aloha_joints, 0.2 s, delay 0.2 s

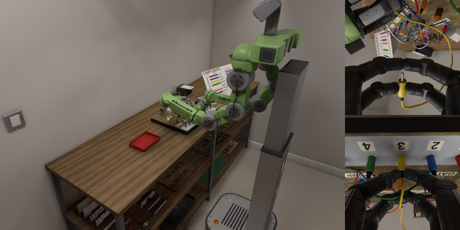R joints -24 -33 52 84 8 -80 -41, 506 -74 80, 60 0 -80, 0 100 0, 1, tips 18 -9 146, 18 9 146, -18 7 146, -18 -4 146. L joints 3 -1 40 68 101 -112 -105, 550 -1 213, 15 -89 -42, 90 30 -31, 0, tips 18 6 130, 18 -5 130, -18 -12 128, -18 11 129. Torso joints 815. Base. Camera -293 1296 921, 51 -72 -47, -82 -58 0
[0.058, -0.022, 0.705, 1.181, 1.758, -1.951, -1.840, 0.00, 0.018, 0.006, 0.130, 0.018, -0.005, 0.130, -0.018, -0.012, 0.128, -0.018, 0.011, 0.129, -0.421, -0.582, 0.901, 1.460, 0.132, -1.404, -0.719, 0.01, 0.018, -0.009, 0.146, 0.018, 0.009, 0.146, -0.018, 0.007, 0.146, -0.018, -0.004, 0.146, 0.815, 0.000, 0.000, 0.000]

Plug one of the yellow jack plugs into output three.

[0.058, -0.019, 0.705, 1.179, 1.759, -1.951, -1.840, 0.00, 0.018, -0.001, 0.125, 0.018, 0.006, 0.123, -0.018, -0.004, 0.125, -0.018, 0.003, 0.124, -0.423, -0.581, 0.899, 1.456, 0.130, -1.404, -0.718, 0.00, 0.019, -0.006, 0.144, 0.018, 0.002, 0.142, -0.018, 0.001, 0.142, -0.018, 0.001, 0.142, 0.814, 0.000, 0.000, 0.000]
